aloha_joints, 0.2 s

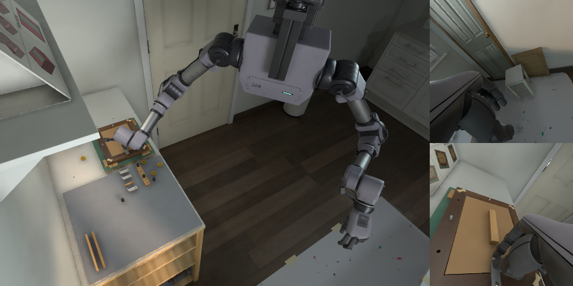R joints -12 41 75 19 -96 152, 199 -653 62, 4 -11 -99, -92 -39 1, 0, tips 15 39 124, 21 51 126, 5 45 66, -12 42 59, -27 39 53. L joints -20 42 122 25 -59 24, 401 401 202, 1 -1 -100, -100 1 -1, 34, tips 15 -23 124, 23 -71 125, 5 -71 125, -11 -40 66, -27 -38 60. Torso joints 709. Base. Camera 973 2 1142, -66 -15 -73, -31 95 8
[-0.356, 0.736, 2.131, 0.438, -1.036, 0.421, 0.35, 0.015, -0.023, 0.124, 0.023, -0.071, 0.125, 0.005, -0.071, 0.125, -0.011, -0.040, 0.066, -0.027, -0.038, 0.060, -0.206, 0.711, 1.305, 0.340, -1.682, 2.660, 0.00, 0.015, 0.039, 0.124, 0.021, 0.051, 0.126, 0.005, 0.045, 0.066, -0.012, 0.042, 0.059, -0.027, 0.039, 0.053, 0.709, 0.000, 0.000, 0.000]

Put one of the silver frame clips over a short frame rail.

[-0.356, 0.735, 2.131, 0.438, -1.036, 0.420, 0.35, 0.015, -0.023, 0.124, 0.023, -0.071, 0.125, 0.005, -0.071, 0.124, -0.011, -0.040, 0.066, -0.027, -0.038, 0.059, -0.195, 0.699, 1.287, 0.323, -1.681, 2.653, 0.00, 0.017, 0.044, 0.123, 0.020, 0.045, 0.124, 0.005, 0.044, 0.066, -0.012, 0.042, 0.059, -0.028, 0.040, 0.053, 0.709, 0.000, 0.000, 0.000]
